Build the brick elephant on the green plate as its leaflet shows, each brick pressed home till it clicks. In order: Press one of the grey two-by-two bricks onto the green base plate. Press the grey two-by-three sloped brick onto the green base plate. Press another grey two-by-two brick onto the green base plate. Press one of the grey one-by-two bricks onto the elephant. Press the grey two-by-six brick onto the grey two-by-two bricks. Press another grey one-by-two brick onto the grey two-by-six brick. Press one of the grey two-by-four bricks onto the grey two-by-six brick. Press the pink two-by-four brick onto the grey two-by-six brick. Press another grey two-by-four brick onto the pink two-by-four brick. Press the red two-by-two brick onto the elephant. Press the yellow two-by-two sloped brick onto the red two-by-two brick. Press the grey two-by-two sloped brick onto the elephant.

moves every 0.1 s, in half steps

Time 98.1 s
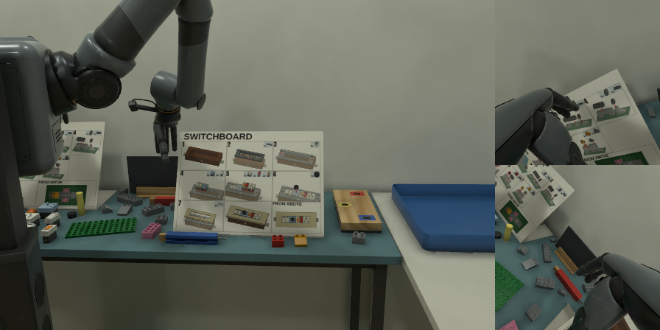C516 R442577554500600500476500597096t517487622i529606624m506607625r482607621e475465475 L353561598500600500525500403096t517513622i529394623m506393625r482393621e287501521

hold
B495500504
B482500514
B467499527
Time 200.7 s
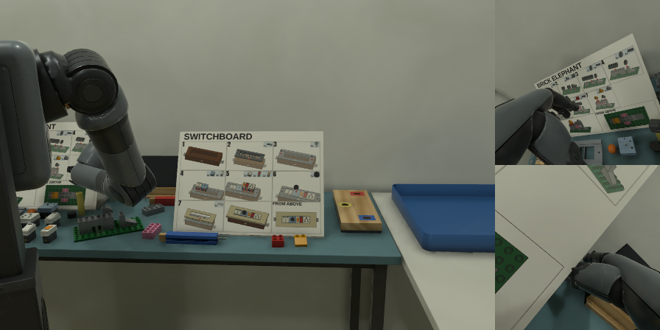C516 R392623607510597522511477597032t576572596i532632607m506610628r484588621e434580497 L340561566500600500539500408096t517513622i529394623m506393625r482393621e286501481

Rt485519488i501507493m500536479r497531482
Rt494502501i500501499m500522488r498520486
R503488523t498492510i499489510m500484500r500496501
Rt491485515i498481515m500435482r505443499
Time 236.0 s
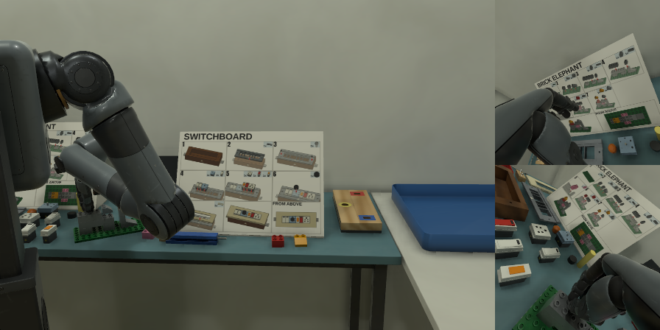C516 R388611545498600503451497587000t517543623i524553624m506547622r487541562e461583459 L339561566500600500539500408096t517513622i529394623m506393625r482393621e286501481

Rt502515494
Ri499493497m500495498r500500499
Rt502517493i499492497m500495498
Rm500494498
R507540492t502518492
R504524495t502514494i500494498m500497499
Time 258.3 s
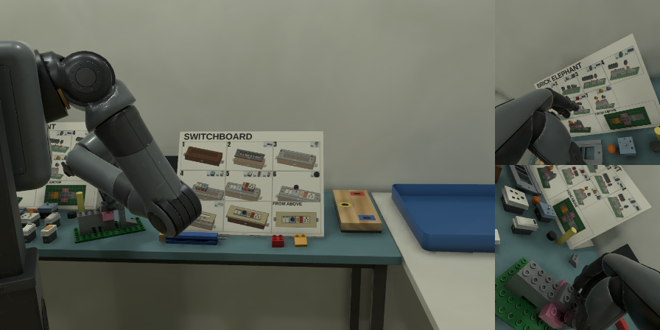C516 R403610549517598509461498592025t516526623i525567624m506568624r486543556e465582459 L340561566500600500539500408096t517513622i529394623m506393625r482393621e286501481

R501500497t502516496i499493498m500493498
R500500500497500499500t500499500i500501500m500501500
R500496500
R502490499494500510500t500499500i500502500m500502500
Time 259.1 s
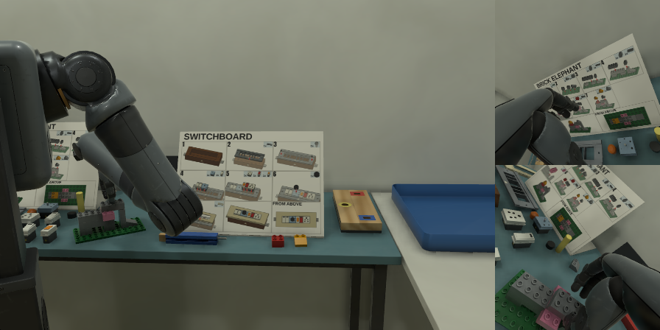C516 R404605549501600500460500592032t516522624i526570625m506570625r487541562e465581458 L340561567500600500539500408096t517513622i529394623m506393625r482393621e286501481

R502492504t501502500
R502498504i500496500m500495500
R502502504i500496500m500495500
R501504502i500496500m500495500
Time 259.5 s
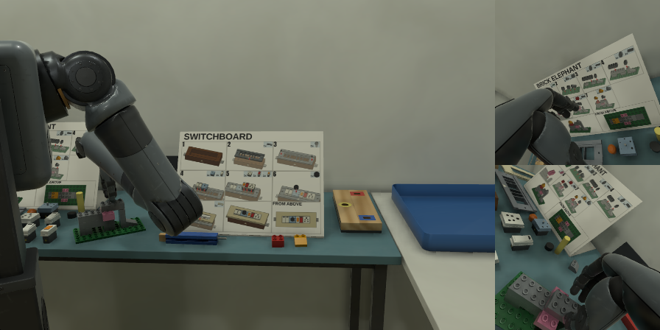C516 R404604550500600500460500592024t517524624i525565625m506564625r487540567e465581459 L340561567500600500539500408096t517513622i529394623m506393625r482393621e286501481

R500506500i500495500m500495500
Ri500495500m500495500
Ri500495500m500495500
Ri500495500m500495500
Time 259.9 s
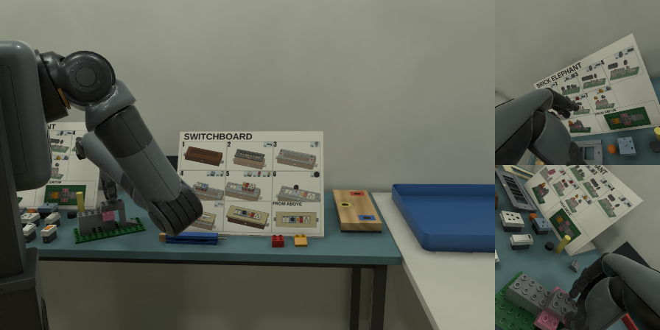C516 R404605550500600500460500592019t517524624i525560625m506559625r487540567e465581458 L340561567500600500539500408096t517513622i529394623m506393625r482393621e286501481

Ri500495500m500500499
Ri500495500m500502500
R500506500i499495500
R500516500t501513497i500496498m500494498r500500499
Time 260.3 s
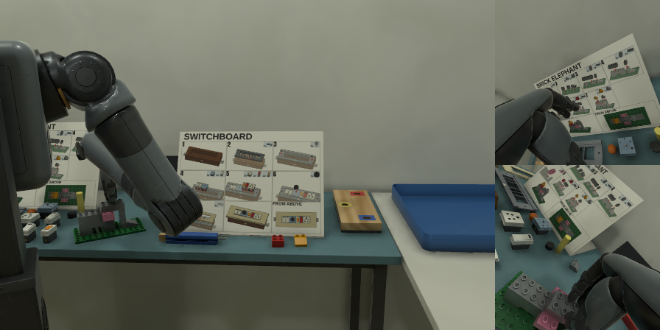C516 R404605550500600500460500592016t517524624i524554625m506559625r487540567e465581458 L340561567500600500539500408096t517513622i529394623m506393625r482393621e286501481

R500520500t503529491i499489495m500486494r500500497
R502524495t505540483i499483491m500480490
R504524494t504538482i499483491m500481489r500500497
R504528494m500481489r500500497
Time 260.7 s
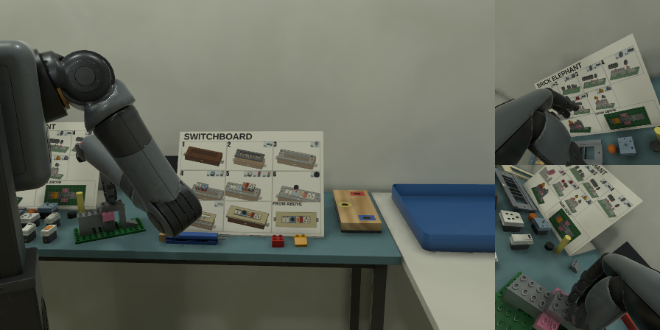C516 R404606550499600502460498592006t518531623i524552623m506555624r487540563e465581457 L340561566500600500539500408096t517513622i529394623m506393625r482393621e286501481

R502530495r500500497
R503532496r500500497
R502534495
R500534491r500501497
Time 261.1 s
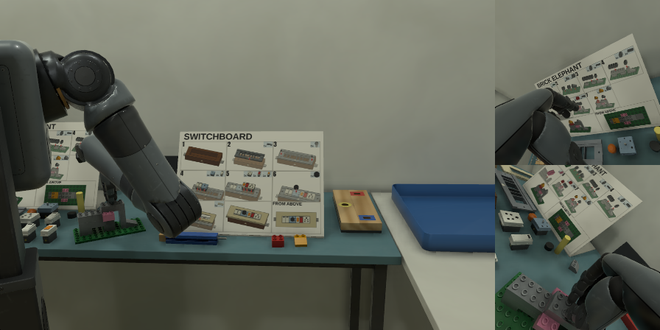C516 R404606550499600502461497592006t518531623i524551623m506555624r487540560e465581457 L340561566500600500539500408096t517513622i529394623m506393625r482393621e286501481

R503534487
R505534488 L500502504
R509534491r500501498
R509534495
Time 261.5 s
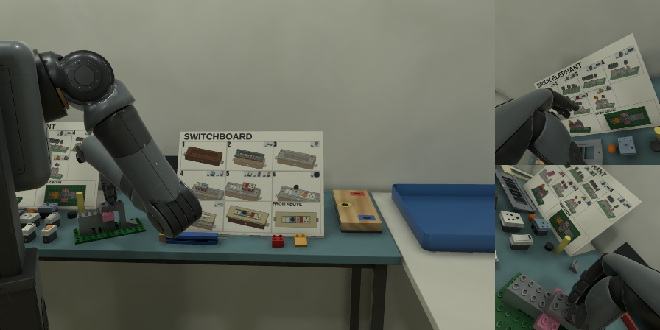C516 R404606550499600503460497592006t518531623i524552623m506555624r487542557e465581456 L339561566500600500539500408096t517513622i529394623m506393625r482393621e286501481

R507534496
R503536496
hold
hold
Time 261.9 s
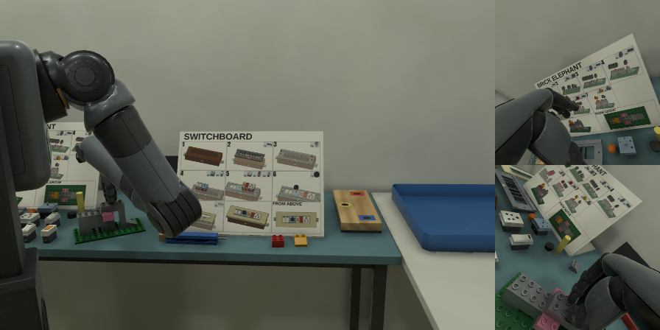C516 R404606550499600502461497592006t518531623i524551623m506555624r487542556e465581457 L340561566500600500539500408096t517513622i529394623m506393625r482393621e286501481

hold
R502514499t504535483i499484492m500483490r500501500
R500496500t502526490i499493496m500490494r500500503
R501490502t500509498i501505500m500502499r500498508
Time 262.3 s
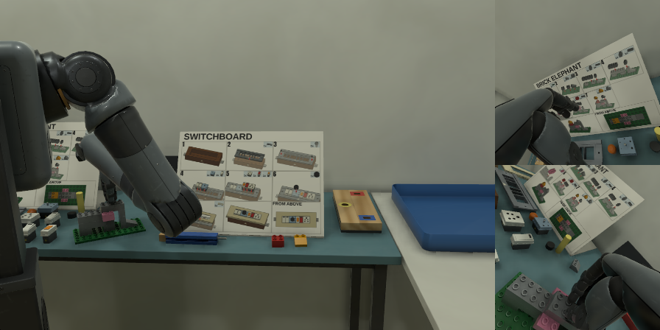C516 R404606550499600500460500592006t518532623i524552623m506556624r487542558e465582458 L340561567500600500539500408096t517513622i529394623m506393625r482393621e286501481

R500488500t499499501i501512502m500509501r500499507
R499490498t499496501i501512501m500508500r500500506
R499492498r500499504
R500484500500504500500i500503500m500502500
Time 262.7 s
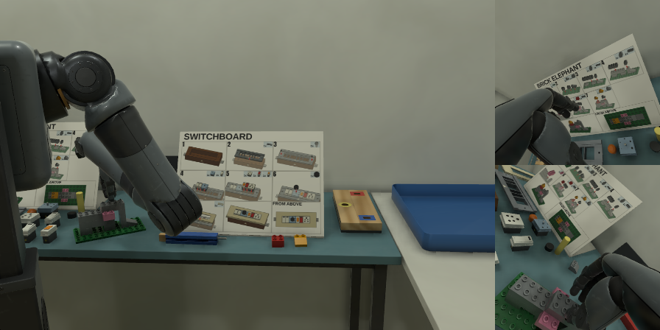C516 R404604550500600500460500592018t517530623i525564624m506564624r487541566e465582459 L340561566500600500539500408096t517513622i529394623m506393625r482393621e286501481

R504474500500510500500t500498500i500502500m500502500
R526472489500520500500t500497500i500503500m500503500
R548482475499532498500i500502500
R568500465499546498500t500492500i501507500m500507500
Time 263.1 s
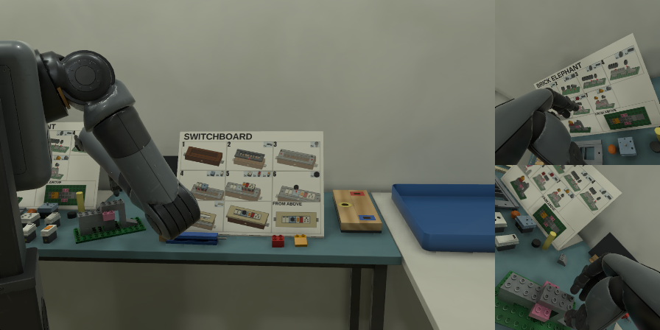C516 R411599546500600500479500598024t517527623i525567624m506567624r487540567e465582455 L340561567500600500539500408096t517513622i529394623m506393625r482393621e286501481

R577516462500554500500t500497500i500502500m500502500
R582522462500556500500t500493500i501507500m500507500
R585524463499558498500t500492500i501508500m500508500
R587522464499558498500
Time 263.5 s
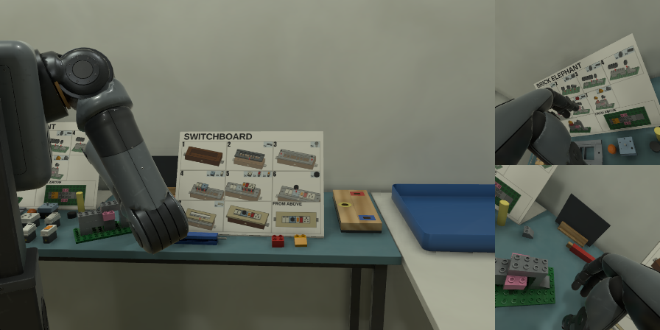C516 R429604538499600500522500598042t517518624i526576625m506576624r487540567e461581438 L340561567500600500539500408096t517513622i529394623m506393625r482393621e286501481

R589516468499556498500
R595510471499552498500
R603506474499542498500
R615502474499522498500e513472455
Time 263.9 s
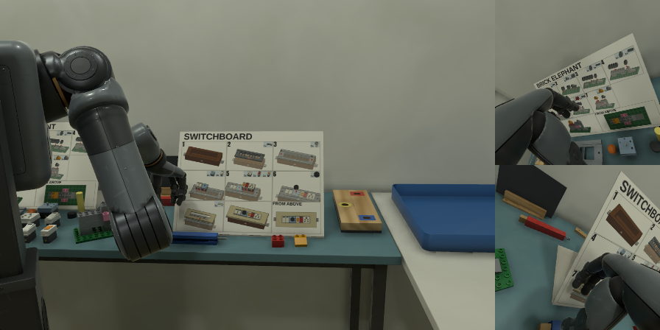C516 R451605532499600500554501584047t517515624i526579624m506579624r487540567e456578426 L340561567500600500539500408096t517513622i529394623m506393625r482393621e286501481

R622502475499502498500e532456452
R623506477502488499500e538448451
R621510478502482499500e540444455
R620512479500476500500
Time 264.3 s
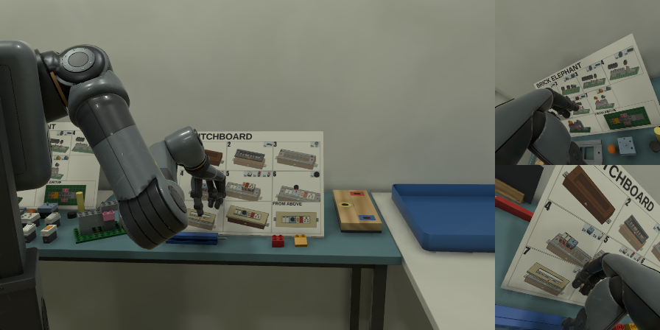C516 R475607528499600500547501588047t517515624i526579624m506579624r487540567e465568416 L340561566500600500539500408096t517513622i529394623m506393625r482393621e286501481

R617516478500470500500
R615518479502466499500e527466486
R613518480502466499500e505502504
R612518481500468500500e513504516
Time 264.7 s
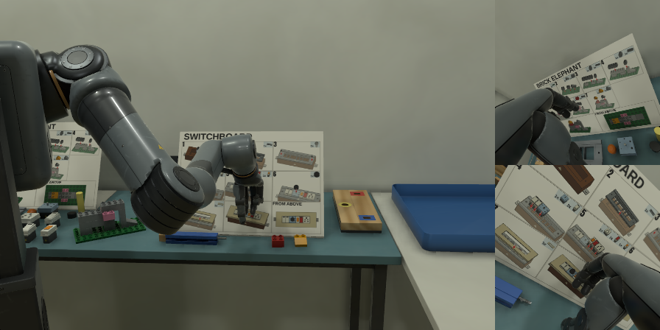C516 R503611523500600499521501598047t517515624i526579624m506579624r487540567e471560413 L340561566500600500539500408096t517513622i529394623m506393625r482393621e286501481

R607518481500468500500e523500527
R593516484500472500500e527494527
R574514487502478499500
R551508490502488499500
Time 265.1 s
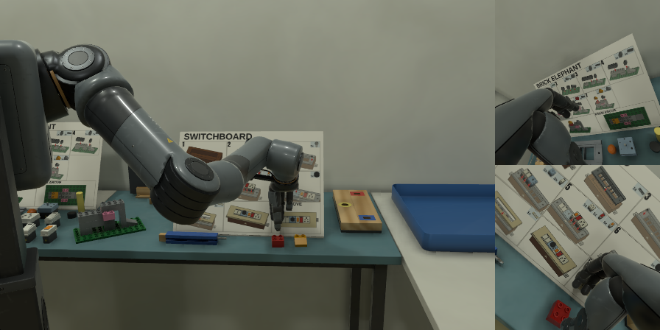C516 R522614519500600500503500600047t517515624i526579624m506579624r487540567e477558419 L340561567500600500539500408096t517513622i529394623m506393625r482393621e286501481

R530504493500494500500
R512502498
R502500499
hold
hold
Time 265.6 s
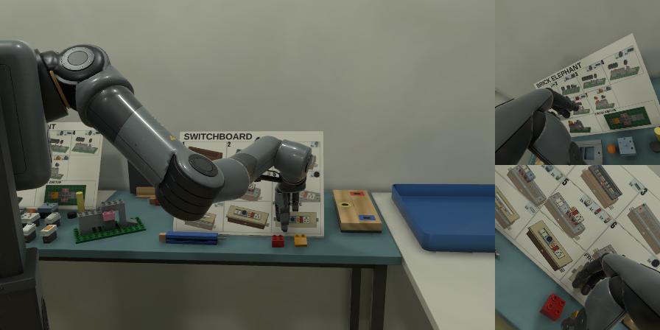C516 R525614519500600500501500600047t517515624i526579624m506579624r487540567e479558420 L340561567500600500539500408096t517513622i529394623m506393625r482393621e286501481

R496506500
R489516501
R480528501
R478538500
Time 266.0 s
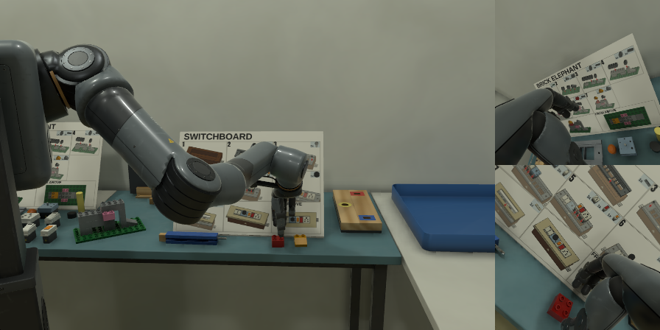C516 R523618519500600500501500600047t517515624i526579624m506579624r487540567e478559420 L340561567500600500539500408096t517513622i529394623m506393625r482393621e286501481

R487542500
R496538500
R499528498
R500516500
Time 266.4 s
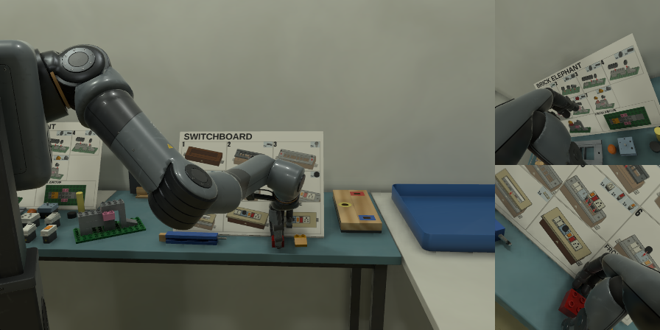C516 R521626519500600500501500600047t517515624i526579624m506579624r487540567e476562421 L340561567500600500539500408096t517513622i529394623m506393625r482393621e286501481

R498506501
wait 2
R500500500
Rt500504500i500498500m500498500
Rt500510500i499492500m500492500
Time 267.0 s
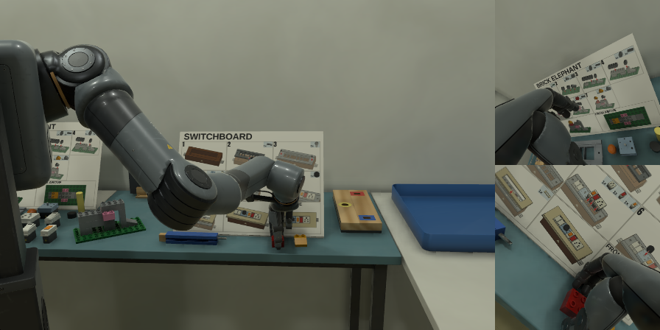C516 R521626519500600500501500600044t517517624i526578625m506577624r487540567e476562421 L340561567500600500539500408096t517513622i529394623m506393625r482393621e286501481

Rt500513500i499488500m500489500
Rt500511500i499488500m500489500
Ri499492500m500492500
Rt501513496i500495498m500495498r500500498
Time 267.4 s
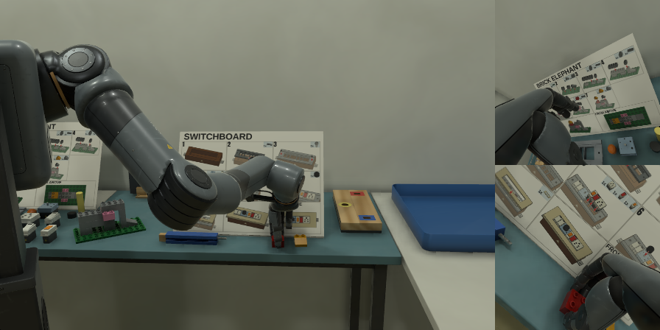C516 R521626519500600500501500600028t516524624i525568625m506568625r487540567e476562421 L340561567500600500539500408096t517513622i529394623m506393625r482393621e286501481

Rt503530489i499489496m500489495r500500497
Rt505541481i499483493m500484491r500500497
Rt505538483i499481494m500482492r500500497
Rt506538483i498477493m500478491r500500497
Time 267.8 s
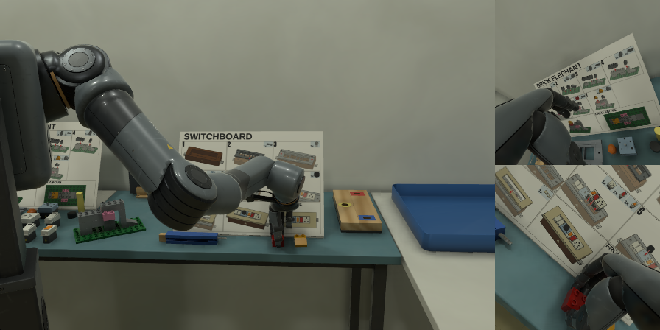C516 R521626519500600500501500600025t516528623i526569624m506570624r487540563e476562421 L340561567500600500539500408096t517513622i529394623m506393625r482393621e286501481

Rr500500497
Rr500500497
R500496500
R500482500t506539482m500479491r500501497
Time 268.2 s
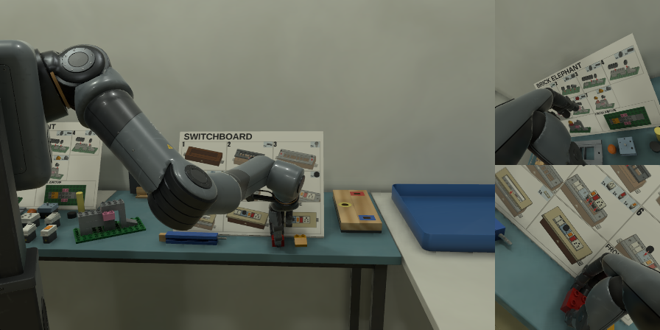C516 R521626519500600500501500600025t516527623i525569625m506569625r487540560e476562421 L340561567500600500539500408096t517513622i529394623m506393625r482393621e286501481

R496460502
R481430507500496500500
R463406515500494500500r500501499
R445394524500492500500e501494493
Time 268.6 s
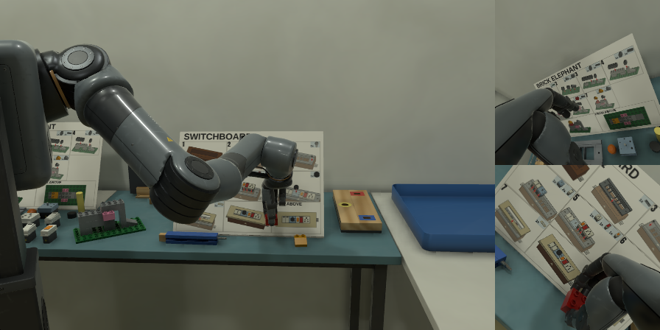C516 R515609521500600500498500600025t516527623i525569625m506569625r487541557e477558418 L340561567500600500539500408096t517513622i529394623m506393625r482393621e286501481

R436394529500490500500e499506503
R425404534500490500500r500501499e508500512
R415414540498488501500
R407426546499488503500
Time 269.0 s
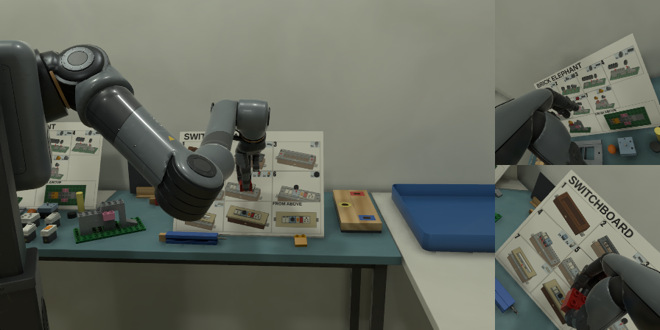C516 R497589529501600500490500599025t516527623i525569625m506569625r486543556e479558420 L340561567500600500539500408096t517513622i529394623m506393625r482393621e286501481

R399440552501488502500
R394450557500486500500
R392458558500486500500
R390464557501486502500
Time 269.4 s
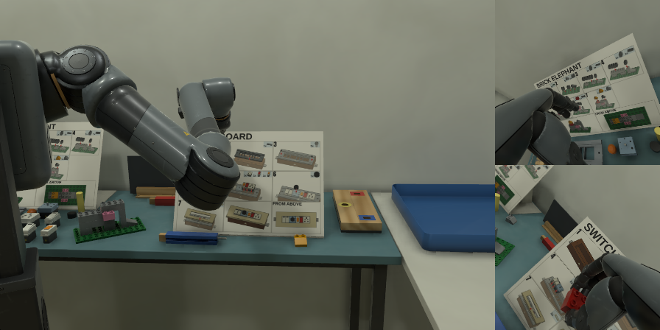C516 R474578541500600500480500598025t516527623i525569625m506569625r486543556e485557431 L340561567500600500539500408096t517513622i529394623m506393625r482393621e286501481

R388470558501486502500
R387476556500486500500
R385482552500486500500
R383490544501488502500
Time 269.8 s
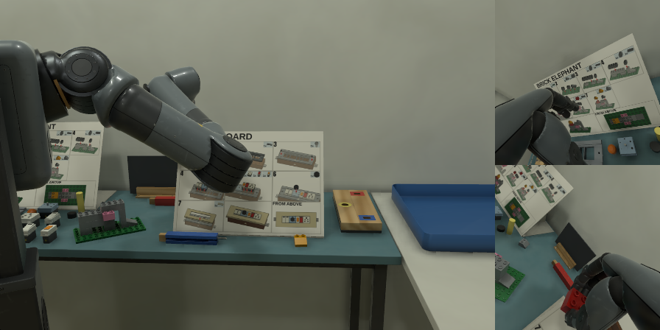C516 R452574552500600499471501596025t516527623i525569625m506569625r486543556e491557451 L340561567500600500539500408096t517513622i529394623m506393625r482393621e286501481

R382498534501488502500
R385508521503490501500
R390518509503492501500e495494565
R395530493501492502500
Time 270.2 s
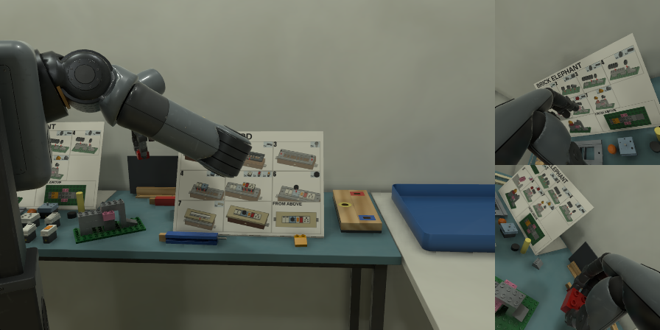C516 R424576557501600500463501593025t516527623i525569625m506569625r486543556e491555469 L340561567500600500539500408096t517513622i529394623m506393625r482393621e286501481

R400542480501492502500
R404556466501494502500
R406566454501496502500
R409574450
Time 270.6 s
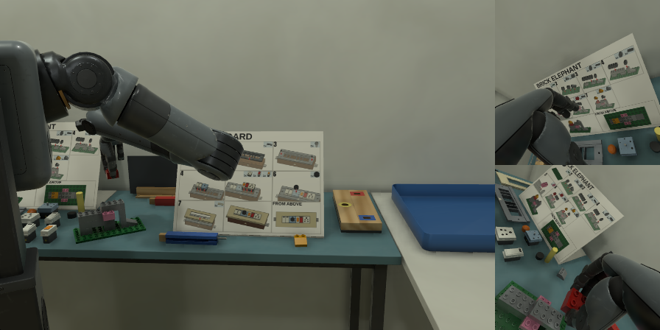C516 R406587551501600500460501592025t516527623i525569625m506569625r486543556e487559476 L340561567500600500539500408096t517513622i529394623m506393625r482393621e286501481

R415578454
R432578461
R453570470
R476552483t507539482i498478492
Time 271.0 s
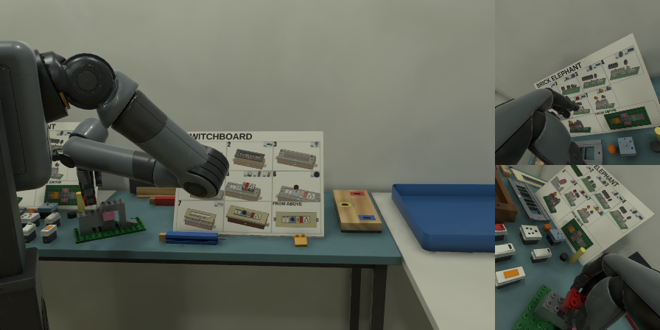C516 R390605542500600500460500592025t516527623i525569625m506569625r486543556e479568476 L340561567500600500539500408096t517513622i529394623m506393625r482393621e286501481

R490532494
R499516498
hold
hold
R500500500
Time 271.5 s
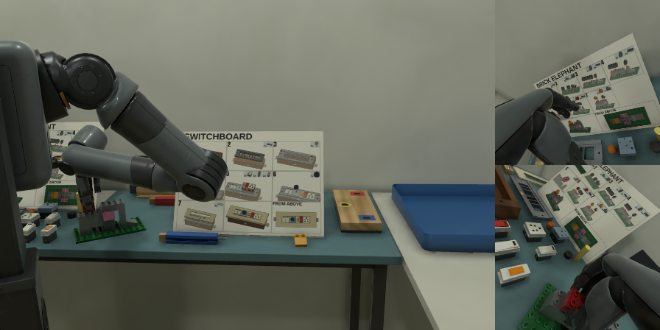C516 R390608541500600500460500592025t517527623i525569625m506569624r486543556e478570475 L340561567500600500539500408096t517513622i529394623m506393625r482393621e286501481

R500500500500498500500
R498504501500496500500
R497506504500494500500
R497506504500494500500
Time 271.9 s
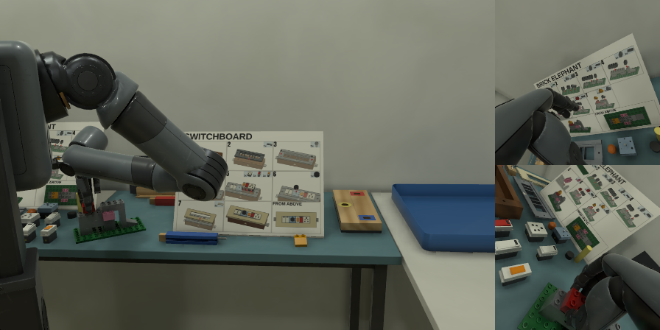C516 R389609542500600500457500590025t517527623i525569625m506569624r486543556e478569475 L340561567500600500539500408096t517513622i529394623m506393625r482393621e286501481

R500504504
R500504504
R500504504
R498502501
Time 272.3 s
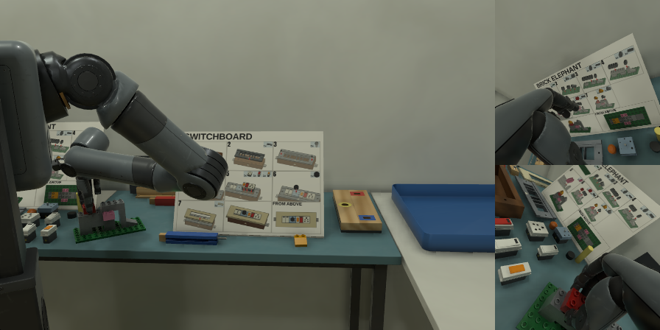C516 R389610543500600500456500590025t517527623i525569625m506568624r486543556e478569475 L340561567500600500539500408096t517513622i529394623m506393625r482393621e286501481

R496502497
R497502495
R502502495
R505504497
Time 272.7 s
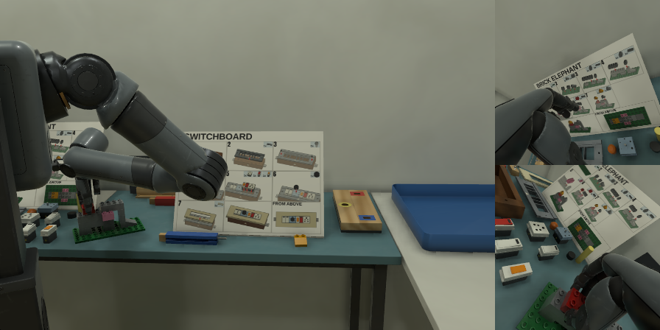C516 R389610542500600500456500590025t517527623i525569625m506568624r486543556e478569475 L340561567500600500539500408096t517513622i529394623m506393625r482393621e286501481

hold
R503506501
hold
R503510501
R502514499
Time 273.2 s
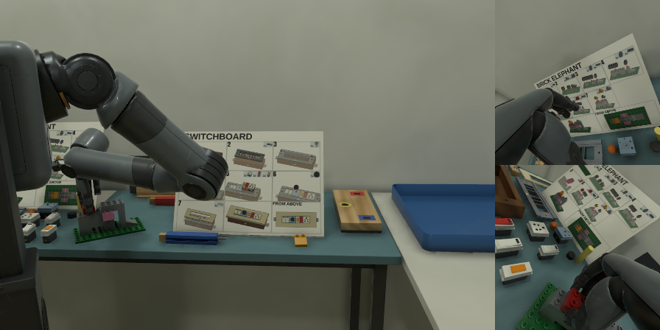C516 R389610542499600500456500590025t517527623i525568625m506568624r486543556e478569475 L340561566500600500539500408096t517513622i529394623m506393625r482393621e286501481

R502516499
R502520499
R504520498
R503522496
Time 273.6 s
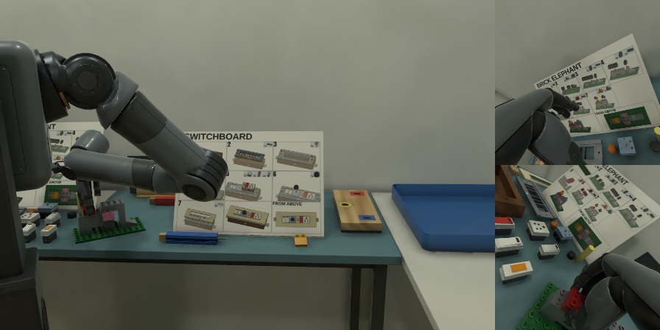C516 R389611542499600501456499590025t517527623i525568624m506568624r486543556e478569474 L340561566500600500539500408096t517513622i529394623m506393625r482393621e286501481

R503526496
R504530495
R504532495
R504536495
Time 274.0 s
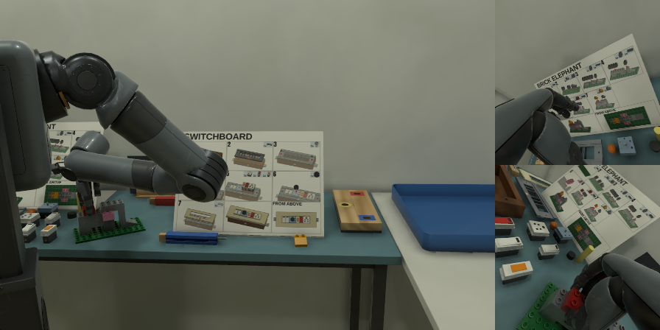C516 R389611542499600502456498590025t517527623i525568624m506568624r486543556e478570474 L340561566500600500539500408096t517513622i529394623m506393625r482393621e286501481

R499502503500500500500
R501502502497500499500
hold
hold
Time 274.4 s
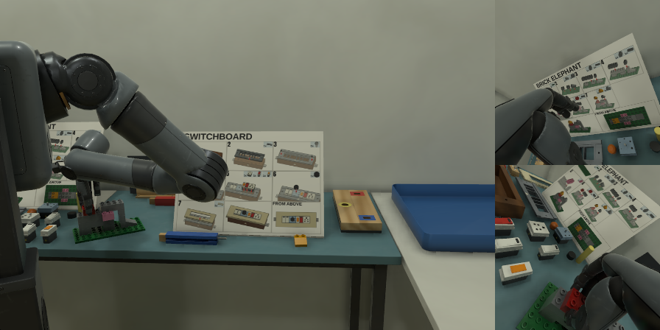C516 R389611542499600501456499590025t517527623i525568624m506568624r486543556e478570474 L340561567500600500539500408096t517513622i529394623m506393625r482393621e286501481

Rt505540482i498479493
hold
R502504499497500499500t504533487i499483495m500484494
R502502499t501513497i499493499m500494498
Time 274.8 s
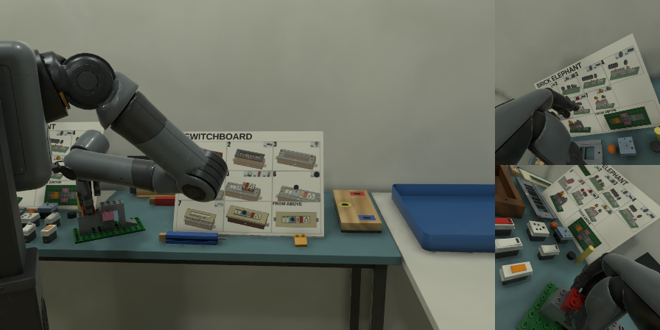C516 R389611542499600501456499590025t517527623i525569624m506568624r486543556e478570474 L340561566500600500539500408096t517513622i529394623m506393625r482393621e286501481

R502500499t500499500i500501500m500501500
Rt500499500
R502496499t500499500i500502500m500501500
R502482499t500499500i500502500m500502500
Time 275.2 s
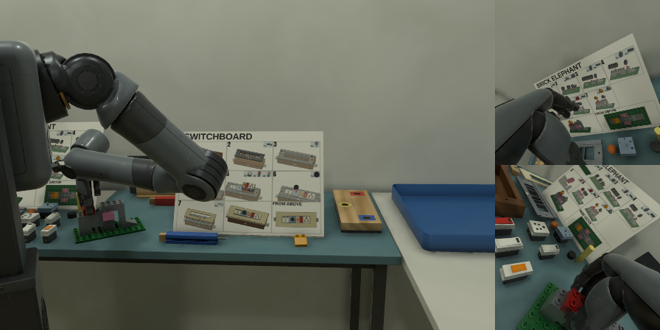C516 R389611542499600500456500590030t517524624i526571625m506570625r486543556e478569474 L340561567500600500539500408096t517513622i529394623m506393625r482393621e286501481

R503464501499502498500t500498500i500503500m500503500
R508444512500508500500t500490500i501508500m500508500r500499504
R519434524500514500500t500496500i500502500m500502500r500499505
R541454528500520500500t500494500i500505500m500505500r500500506
